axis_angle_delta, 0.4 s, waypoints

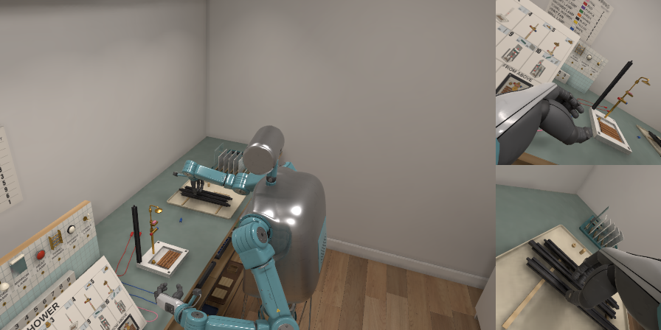R 603 -404 61, -1 0 -100, 0 -100 0, 24, tips 15 27 124, 21 66 125, 5 66 125. L 348 303 111, 36 -89 -26, -93 -38 0, 31, tips 15 -23 125, 21 -70 125, 4 -70 125. Base. Camera -190 1142 1125, 28 -85 -46, -94 -34 6

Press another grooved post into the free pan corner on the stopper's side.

right position: 0.0 0.0 -0.4; rotation: 0.21 -0.97 -0.10 0.4; gripper: 2.2; thumb: 0.0 0.3 0.0; index: 0.0 -0.3 -0.1; middle: 0.0 -0.1 0.0
left gripper: 3.1; thumb: 0.0 0.0 0.0; index: 0.0 0.0 0.0; middle: 0.0 0.0 0.0
base: 0.0 0.0 0.0
